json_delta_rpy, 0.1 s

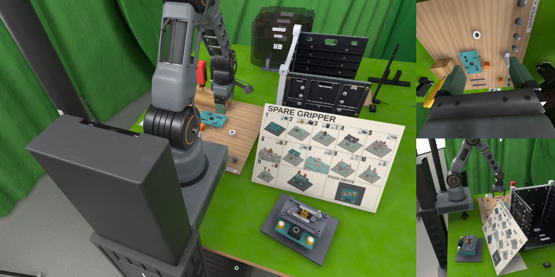R 416 -12 202, 0 -1 -100, -100 0 0, 86. Base. Camera -363 -300 851, 63 31 -71, 37 -93 -7

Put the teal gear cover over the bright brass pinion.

{"arm": {"position": {"x": 12.3, "y": 13.7, "z": -14.8}, "rotation": {"roll": 0.2, "pitch": 0.2, "yaw": -0.3}}}
